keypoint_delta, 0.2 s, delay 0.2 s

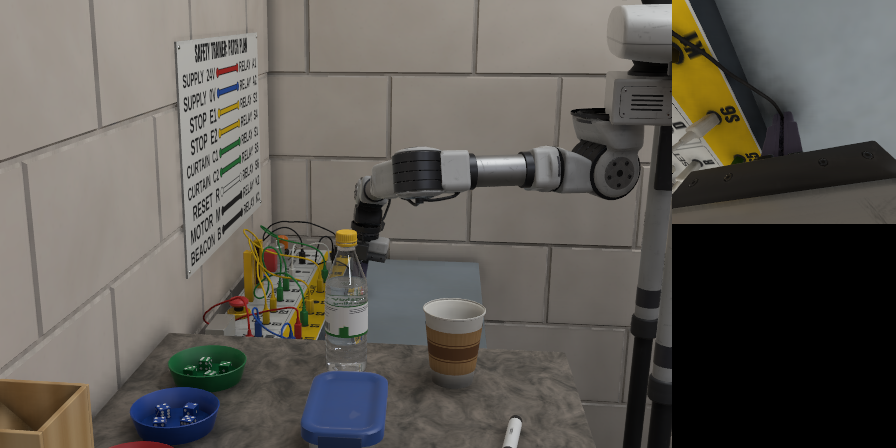R 48 619 1837, -13 99 2, 98 13 -18, 3. Base. Camera 641, 0 25 97, 100 0 0

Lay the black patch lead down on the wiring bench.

R551498487521503499512500498 B500500500
